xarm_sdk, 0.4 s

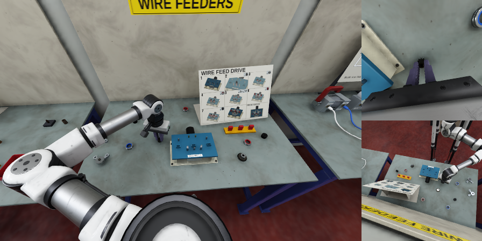R 669 75 26, 0 0 -100, 30 95 -1, 14. Base. Head -4 47. Camera 250 -5 596, 68 -5 -73, -7 -100 0
arm.set_servo_cartesian([669.3, 75.5, 26.4, -179.7, -0.1, 162.5])
arm.set_gripper_position(108)
base.move(0.0, 0.0, 0.0)
head.move(-3.9, 46.7)

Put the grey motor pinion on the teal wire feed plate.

arm.set_servo_cartesian([659.7, 59.0, 77.8, -179.7, -0.2, 179.9])
arm.set_gripper_position(0)
